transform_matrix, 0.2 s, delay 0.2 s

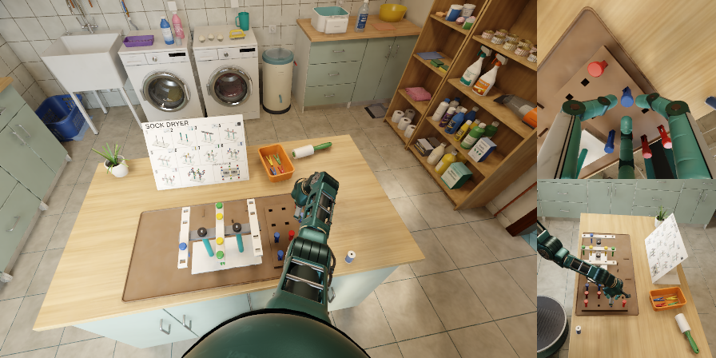R 629 -81 959, 0 0 -100, -84 -55 0, 32, tips 0 -25 152, 21 12 152, -21 12 152. Base. Head 5 49. Camera 108 6 1735, 66 5 -75, 8 -100 0
matrix: 0.549 -0.836 0.000 0.629 -0.836 -0.549 0.002 -0.081 -0.002 -0.001 -1.000 0.959; gripper: 0.032; thumb: 0.000 -0.025 0.152; index: 0.021 0.012 0.152; middle: -0.021 0.012 0.152
base: 0.000 0.000 0.000
head: 0.080 0.853

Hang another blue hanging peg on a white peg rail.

matrix: 0.548 -0.836 0.001 0.630 -0.836 -0.548 0.003 -0.081 -0.002 -0.002 -1.000 0.940; gripper: 0.021; thumb: 0.000 -0.017 0.152; index: 0.015 0.008 0.152; middle: -0.014 0.008 0.152
